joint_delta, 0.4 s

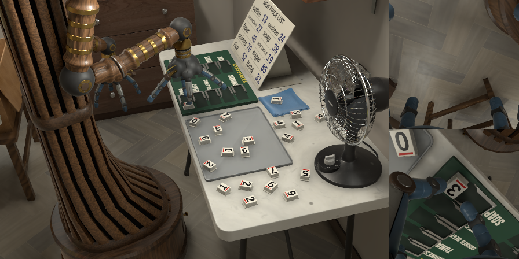R joints 7 -23 -21 122 -8 -100 -64, 349 -123 807, 0 0 -100, 25 97 0, 37, tips 0 -28 179, 145 0 158, 0 28 179, -145 0 158. L joints -1 -30 23 89 13 -62 65, 198 419 567, 0 0 -100, 0 -100 0, 195, tips 0 110 179, 110 0 179, 0 -110 179, -110 0 179. Torso joints 508. Base. Camera -242 -1572 1774, 31 75 -58, 90 -44 -8

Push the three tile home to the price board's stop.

R501501500492500507506501i500500500m500500500r500500500 B500500500
